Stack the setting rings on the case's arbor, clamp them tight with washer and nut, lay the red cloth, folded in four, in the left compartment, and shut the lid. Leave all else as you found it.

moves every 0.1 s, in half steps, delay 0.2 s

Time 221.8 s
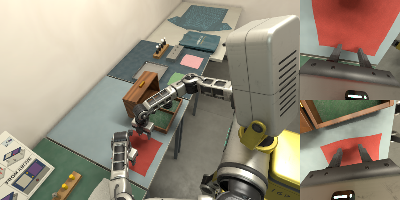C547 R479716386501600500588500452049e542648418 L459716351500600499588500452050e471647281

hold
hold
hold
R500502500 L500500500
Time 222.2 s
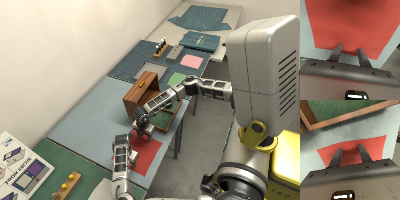C547 R479720386500600500588500452049e543650418 L459720351500600500588500452050e472649281

R500504500 L500504500
R500506500 L500506500
R500506500 L500508500
R500508500 L500508500
hold
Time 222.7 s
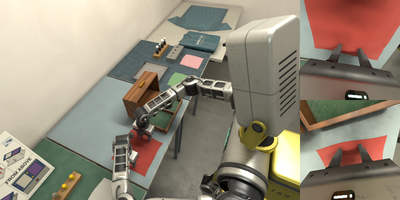C547 R479720386500600500588500452049e543650417 L459720351500600500588500452050e472649281

hold
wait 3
R500508500498500498500
hold
R500508500500500500500
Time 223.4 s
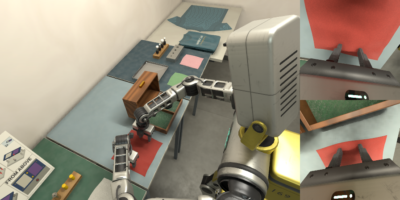C547 R479720386500600500588500452049e542650417 L459720351500600500588500452050e472649281

hold
hold
R500508500498500500493 L500506500500500498493
hold
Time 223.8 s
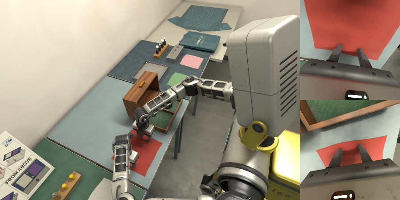C547 R479720386500600500588500452049e542650417 L459720351500600500588500452050e472649281

R502506500 L500508500
hold
R500508500500500498496 L502508500498500500495
hold
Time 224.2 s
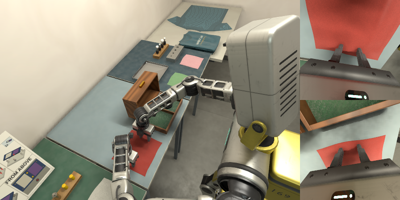C547 R479720386500600499588500452042e542650417 L459720351500600500588500452043e472649281

hold
L502508498500500498500
R502508500500500500494 L502508498500500498495
hold
hold
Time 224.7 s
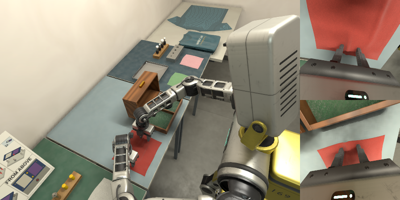C547 R479720386500600500588500452039e542650417 L459720351500600499588500452039e472649282

hold
R502506500498500500495 L502506498500500500494
R502508500
L500508500
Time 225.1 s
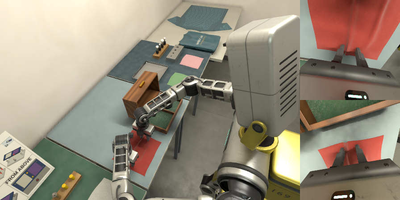C547 R479720386500600500588500452033e542650417 L459720351500600500588500452034e472649282

hold
R500508500500500498494 L500508500500500498495
hold
hold
hold
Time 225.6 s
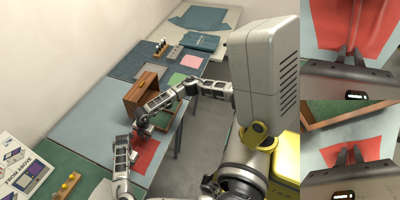C547 R479720386500600500588500452023e542650417 L459720351500600500588500452024e472649282

R502508500500500500495 L500508498498500500494
hold
hold
hold
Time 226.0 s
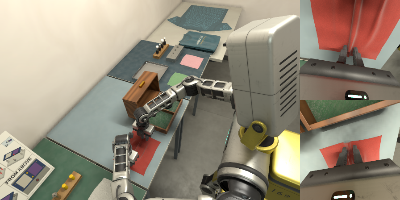C547 R479720386500600500588500452019e542650417 L459720351500600499588500452019e472649282

R500508502500500498495 L500508498500500498495
hold
hold
hold
R502508500500500500495 L500508498498500500495
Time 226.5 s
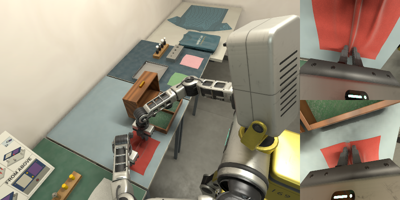C547 R479720386501600500588500452014e542650417 L459720351500600500588500452014e472649282

hold
hold
hold
R502508502498500500497 L502508498500500500497
hold
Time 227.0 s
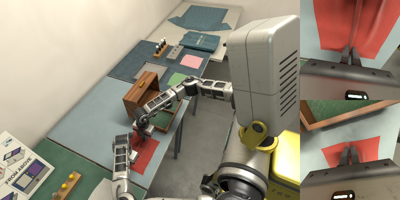C547 R479720386500600500588500452008e542650417 L459720351500600500588500452009e472649282

R502508502500500498504 L500508498500500498505
hold
R502508502500500500495 L500508498498500498495
L500508498498500500500
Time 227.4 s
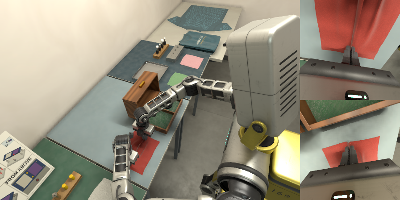C547 R479720386500600500588500452004e542650417 L459720351500600500588500452003e472649281

hold
hold
hold
hold
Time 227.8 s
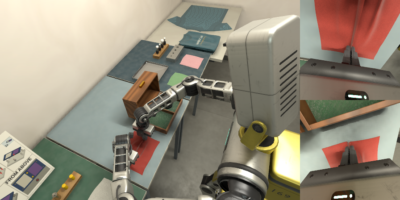C547 R479720386500600500588500452002e542650417 L459720351500600500588500452002e472649282

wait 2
R502500502 L500502498
R502492502 L500492500
R500480500 L500480500
R500468498 L500470498
R500464500 L500464498
R500462502 L500460500
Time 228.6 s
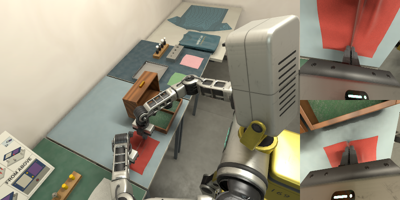C547 R479717386500600500588500452002e543649418 L459717351500600499588500452002e471648281

R500458502 L500458500
R500456500 L500456500
R500458500 L500458500
R500460500 L500460498
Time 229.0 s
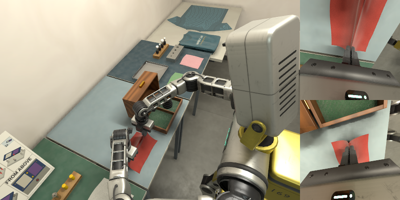C547 R479708386500600500588500452002e543645420 L459708351500600500588500452002e470644280

R500464500 L500464500
R500468500 L498468500
R500476500 L498474500
R500482500 L500482498
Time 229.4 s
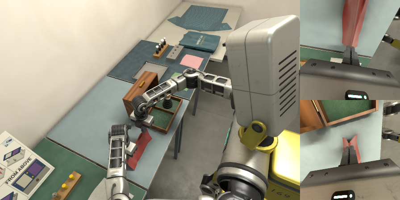C547 R479699386500600500588500452002e542641421 L459700351500600500588500452002e470641279

R500490500
L500498500
hold
hold
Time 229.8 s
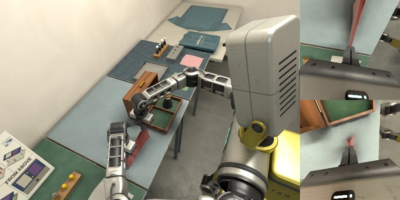C547 R479696386500600500588500452002e542639421 L459696350500600499588500452002e469639279

hold
hold
hold
hold
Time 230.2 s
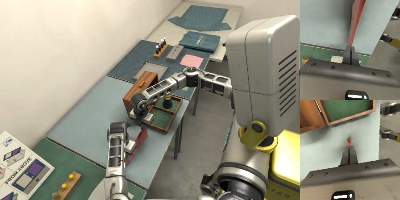C547 R479696386500600500588500452002e542639421 L459696350500600499588500452002e469639279

hold
hold
hold
hold
